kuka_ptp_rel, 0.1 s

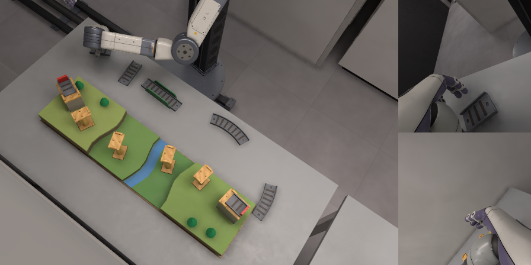R joints 40 40 -49 141 9 -61 148, 482 -15 1172, 37 93 -4, 91 -37 -21, 96, tips 15 -12 123, 21 106 124, 4 106 125, -13 107 122, -28 104 102. L joints 40 6 -58 75 75 -82 -97, 442 -91 799, 14 -21 -97, 79 62 -2, 73, tips 15 -2 125, 24 -91 125, 6 -91 126, -10 -40 66, -22 -39 60. Torso joints 737. Base. Camera 889 782 2033, -34 -24 -91, -70 71 8

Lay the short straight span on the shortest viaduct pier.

L: PTP_REL {A1 -0.19, A2 -0.24, A3 -0.12, A4 -0.94, A5 -0.10, A6 0.43, A7 -0.77}
L: GRIP(65.3)
L: SET_index({index_x 0.0, index_y 0.9, index_z 0.0})
